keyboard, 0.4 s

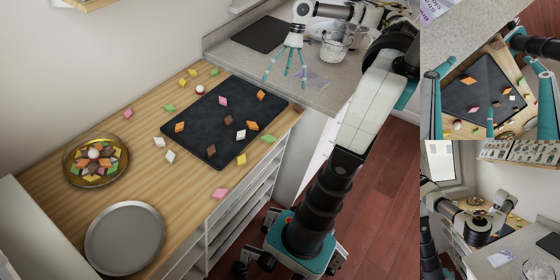R 331 784 1065, -11 95 -30, -29 -32 -90, 175, tips 0 -96 200, 83 48 200, -83 48 200. Base. Camera 915, 0 74 67, 100 0 0

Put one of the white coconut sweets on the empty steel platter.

> a75 f20 s81 i1 q20 j3
